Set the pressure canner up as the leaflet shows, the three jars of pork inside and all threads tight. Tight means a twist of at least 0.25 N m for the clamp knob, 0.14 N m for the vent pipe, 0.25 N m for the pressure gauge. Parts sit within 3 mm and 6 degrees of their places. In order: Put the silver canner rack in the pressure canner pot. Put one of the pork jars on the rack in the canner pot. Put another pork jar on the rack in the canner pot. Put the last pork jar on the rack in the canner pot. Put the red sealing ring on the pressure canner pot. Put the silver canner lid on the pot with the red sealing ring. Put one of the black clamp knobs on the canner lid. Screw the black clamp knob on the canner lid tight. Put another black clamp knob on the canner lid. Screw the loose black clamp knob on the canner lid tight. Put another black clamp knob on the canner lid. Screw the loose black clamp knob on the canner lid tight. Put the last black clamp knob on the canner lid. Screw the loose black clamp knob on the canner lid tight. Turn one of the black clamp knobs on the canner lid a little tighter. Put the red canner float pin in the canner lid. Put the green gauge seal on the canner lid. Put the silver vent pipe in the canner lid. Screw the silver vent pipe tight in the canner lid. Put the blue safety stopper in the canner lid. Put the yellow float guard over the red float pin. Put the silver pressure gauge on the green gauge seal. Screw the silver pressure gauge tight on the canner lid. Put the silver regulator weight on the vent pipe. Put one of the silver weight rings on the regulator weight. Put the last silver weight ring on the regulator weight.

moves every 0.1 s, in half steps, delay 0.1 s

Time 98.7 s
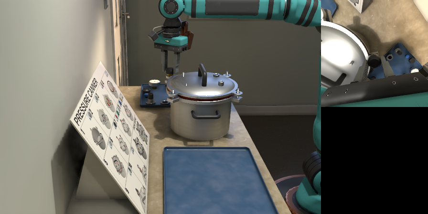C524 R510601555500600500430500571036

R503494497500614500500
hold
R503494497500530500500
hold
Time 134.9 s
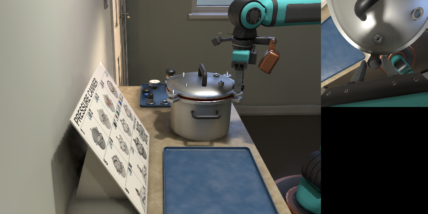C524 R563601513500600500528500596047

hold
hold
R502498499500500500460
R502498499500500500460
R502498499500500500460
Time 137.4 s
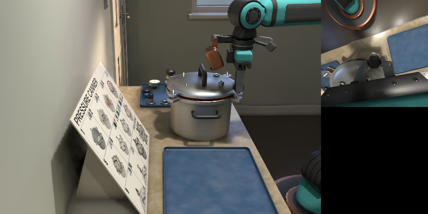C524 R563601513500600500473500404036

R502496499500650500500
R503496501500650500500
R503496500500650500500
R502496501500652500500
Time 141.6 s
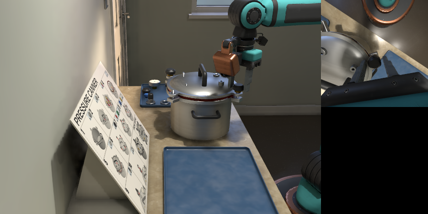C524 R563601513500600500585501447047

R501498502500340500500
R502498501500342500500
R502498500500342500500
R502498498502342498500
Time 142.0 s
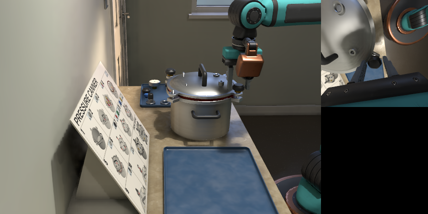C524 R563601513499600500596501526047

R503498499503342499500
R503498499501340498500
R503498500501340499500
R503498501500366500500
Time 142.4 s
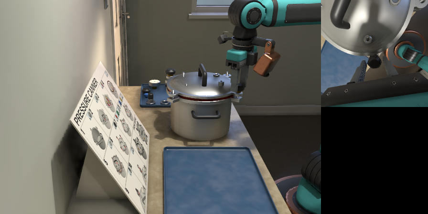C524 R563601513500600500546500589047

R502498499500410500500
hold
hold
R502498500500494500500
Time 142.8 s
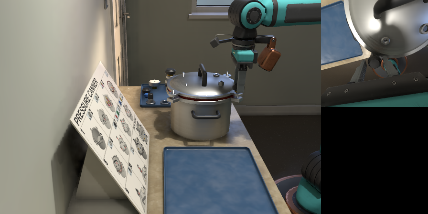C524 R563601513500600500500500600047

hold
R502498502
hold
R502498502500500500460
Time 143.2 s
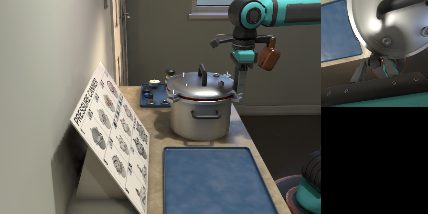C524 R563601513500600500498500600047

R502498500500500500460
R502498500500500500464
hold
R502498500500524500500
R502498500500568500500
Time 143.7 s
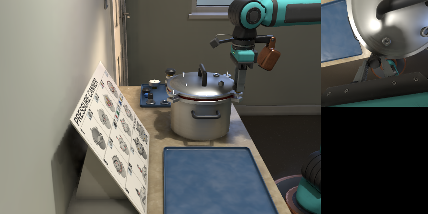C524 R563601513500600500500500600036

R502498500500612500500
R502498502500640500500
R502498501500652500500
R503498501500656500500
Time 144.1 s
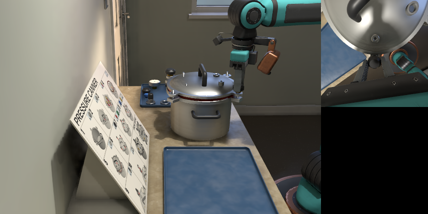C524 R563601513500600500557500582036

R501498502500658500500
R501498501499660501500
R502498501499660502500
R502498501499660502500
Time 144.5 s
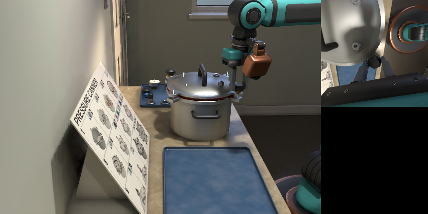C524 R563601513500600500599500514036

R502498500500660500500
R502498502500658500500
R502496501501658502500
R503496501501658502500
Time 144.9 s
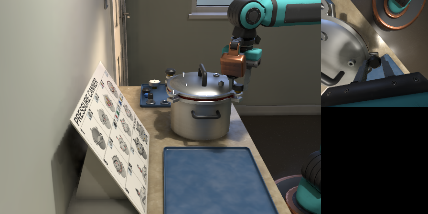C524 R563601513500600500578500437036

R503496500501660502500
R502496501499660502500
R502496501499660502500
R502496501499660502500
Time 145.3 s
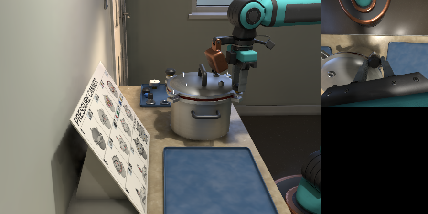C524 R563601513500600500506500400036

R502496500500658502500
R502496500500658502500
R502496499500658500500
R502498499500660500500
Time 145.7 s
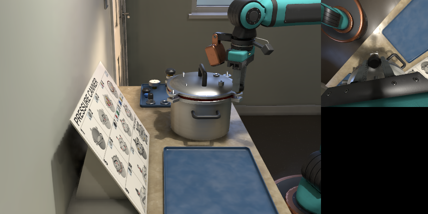C524 R563601513500600500431500427036

R503498500500660500500
R503496500500660500500
R502496501500660500500
R502496500500660500500
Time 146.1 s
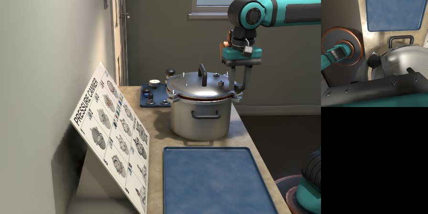C524 R563601513500600500400500501036

R502496500500658502500
R502496500500658502500
R502496499500634500500
R503496500500592500500
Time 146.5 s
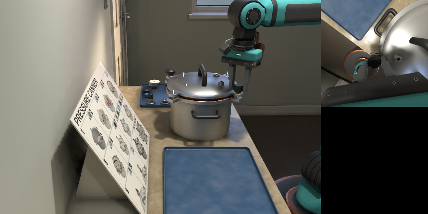C524 R563601513500600500432500573036

hold
hold
hold
hold
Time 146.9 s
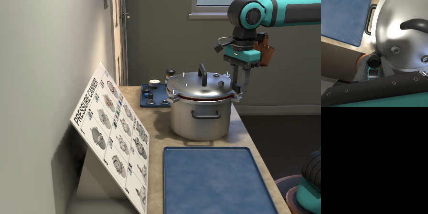C524 R563601513500600500448500586036

hold
R502496501499500502514
R502496501499500502511
hold
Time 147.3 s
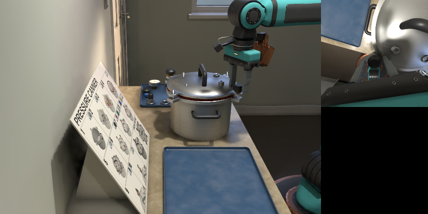C524 R563601513500600500448500586049

hold
R503498499500476500500
R503498499500432500500
R503498499502388501500
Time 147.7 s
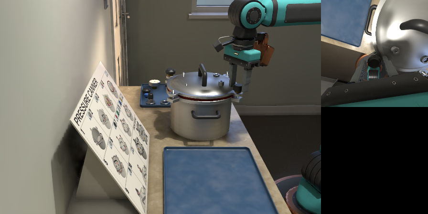C524 R563601513500600500441500580047

R502498501502360501500
R501498501503348500500
R503498501502344499500
R502498499502342499500
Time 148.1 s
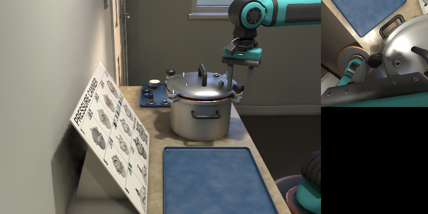C524 R563601513500600500402500519047

R502498500500340500500
R502498500500340500500
R502498500500340500500
R502498501500342500500
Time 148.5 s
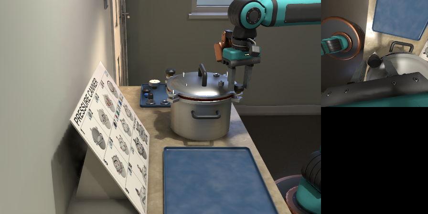C524 R563601513500600500419500441047

R503498500500342500500
R503496500500342500500
R503498501500340500500
R503498501500340500500
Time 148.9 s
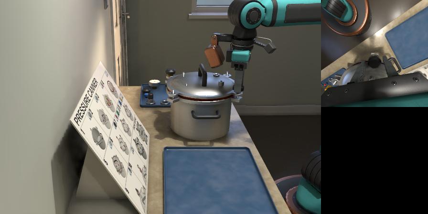C524 R563601513500600501488501401047

R502498500500340500500
R502498500500342500500
R502498501500342500500
R502498501500342500500
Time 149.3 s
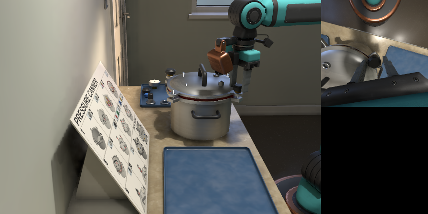C524 R563601513500600501565501424047

R502498501500340500500
R501498502500340500500
R501498502500340500500
R500498500500342498500
